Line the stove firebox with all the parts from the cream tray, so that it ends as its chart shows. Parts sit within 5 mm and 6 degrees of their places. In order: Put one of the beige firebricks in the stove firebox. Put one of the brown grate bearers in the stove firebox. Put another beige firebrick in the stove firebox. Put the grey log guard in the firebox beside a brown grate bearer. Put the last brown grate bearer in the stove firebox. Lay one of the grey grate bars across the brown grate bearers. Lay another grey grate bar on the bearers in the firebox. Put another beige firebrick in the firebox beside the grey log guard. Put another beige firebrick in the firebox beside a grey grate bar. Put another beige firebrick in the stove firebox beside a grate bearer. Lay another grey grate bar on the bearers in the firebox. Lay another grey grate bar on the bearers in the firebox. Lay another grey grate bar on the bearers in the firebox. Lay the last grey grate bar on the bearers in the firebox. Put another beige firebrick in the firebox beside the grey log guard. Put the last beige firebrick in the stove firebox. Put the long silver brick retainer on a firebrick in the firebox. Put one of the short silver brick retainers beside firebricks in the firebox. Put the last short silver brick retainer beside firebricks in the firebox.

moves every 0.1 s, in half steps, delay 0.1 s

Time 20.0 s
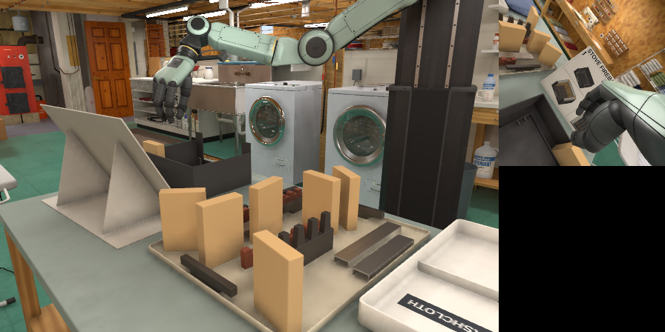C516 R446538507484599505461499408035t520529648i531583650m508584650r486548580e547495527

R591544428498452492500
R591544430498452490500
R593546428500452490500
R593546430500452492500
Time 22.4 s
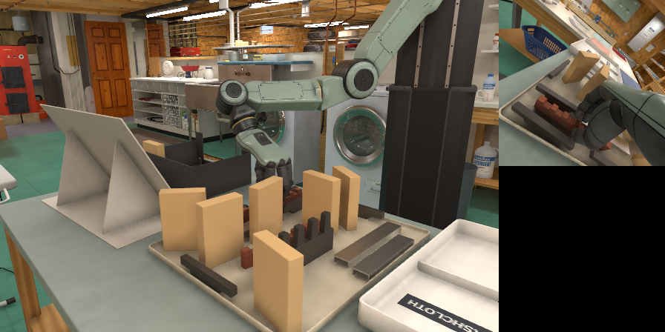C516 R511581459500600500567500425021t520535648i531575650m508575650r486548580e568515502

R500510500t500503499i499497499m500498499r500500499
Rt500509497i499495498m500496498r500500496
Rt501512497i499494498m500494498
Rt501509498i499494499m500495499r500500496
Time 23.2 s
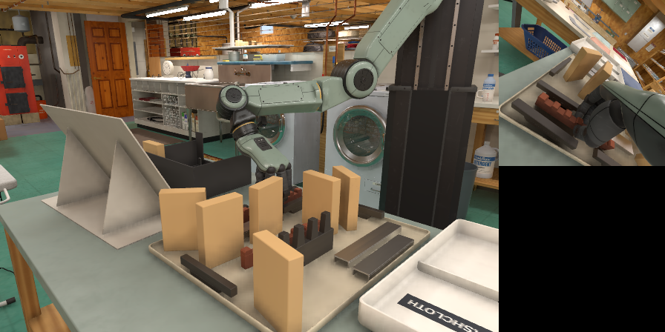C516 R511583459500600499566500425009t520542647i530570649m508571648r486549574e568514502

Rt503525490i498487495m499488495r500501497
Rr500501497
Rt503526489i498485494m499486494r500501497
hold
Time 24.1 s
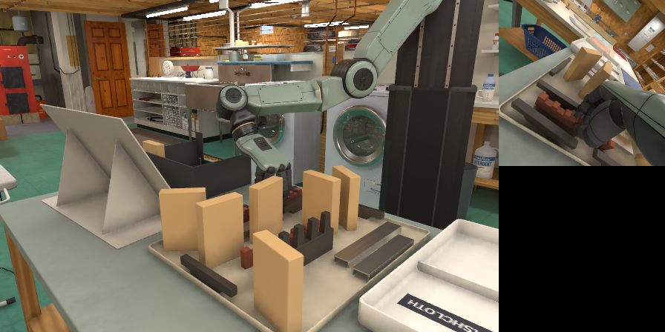C516 R511583459500600499567500425008t520543647i531570649m507570649r486551567e568514502

R500488500t501517494i498489497m500491496
R500478500t502519493
R500464500t502522491i498487495m499489494
R500458500t503526490i497486494m499487494
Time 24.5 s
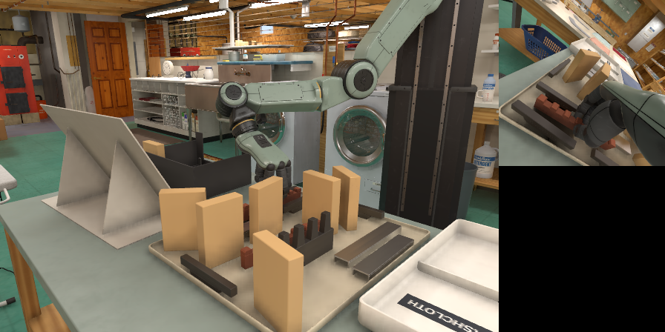C516 R511581459500600500566500425008t520542647i531569650m508570649r486552567e568515502

R500466498t503527489i497485494
Rm499487494
hold
hold
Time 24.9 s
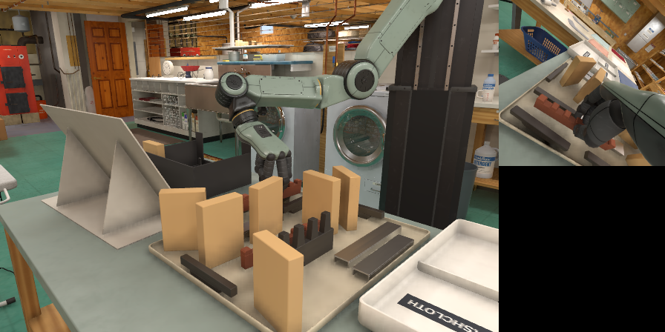C516 R511576459500600500567500425008t520542647i531569650m508570649r486552567e569515502

hold
hold
R496474512500506498500
R486452526500512498500
R469442549498526496500
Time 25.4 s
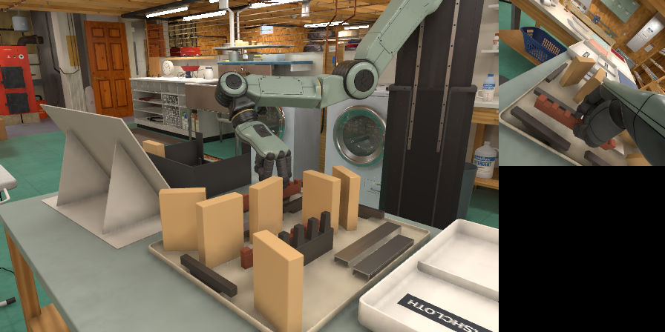C516 R510574460500600500565499424008t520542647i531569650m508570649r486552567e569515503

R457442573496538494500
R448442589494546494500
R444444595494550494500
R442452597494552494500
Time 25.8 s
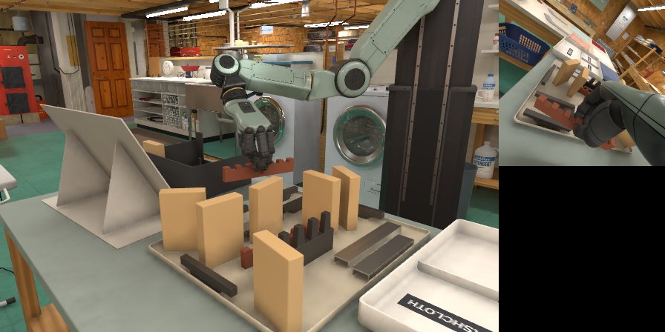C516 R501562474503600496543495410008t520542647i531569650m508570649r486552567e566514512

R440460597494552494500
R436472601494552496500
R434484603494552496500
R434492605492550496500
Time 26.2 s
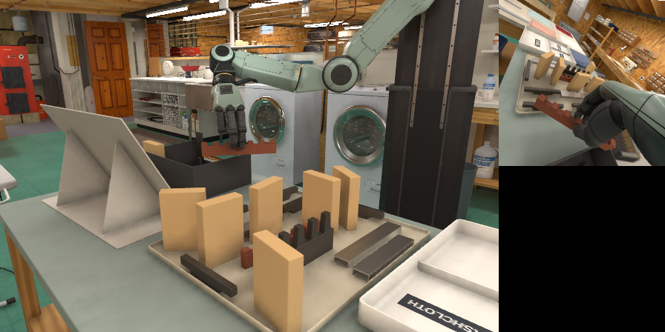C516 R487554496505599489503489401008t520542647i531569650m508570649r486552567e563512525

R434494605492552498500
R440502603494552500500
R446512597494552502500
R459528581494548504500
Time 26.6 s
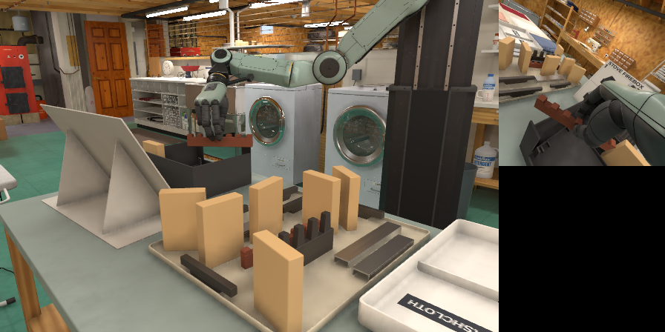C516 R472554519503598481464483408008t520542647i531569650m508570649r486552567e560507538

R473546564494544504500
R489568544496540504500
R502578526498536504500
R506570512500524504500
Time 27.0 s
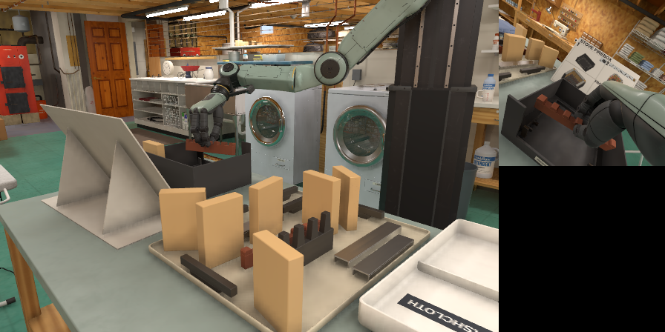C516 R464564534494597476435478427008t520542647i531569650m508569649r486552567e564509543

R506552502502510504500
R504526498502504502500
R502506498
hold
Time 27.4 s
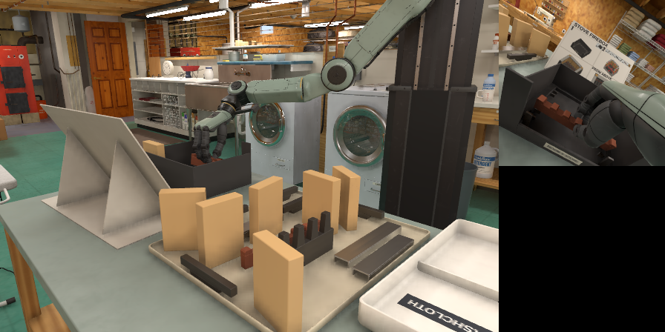C516 R465577536490597477427477435008t520542647i531569650m508569649r486552567e568513542

hold
R504494498498498500500
R504496498496498500500
R502506500
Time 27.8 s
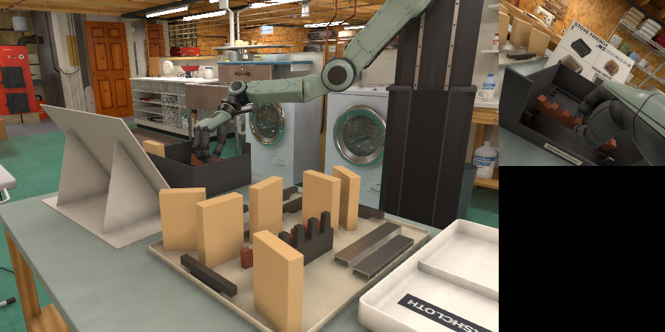C516 R465577535490597477428477435008t520542647i531569650m508569649r486552567e568513542

R500516502
R498512504500500502500
R496504506
R500502504504500504500
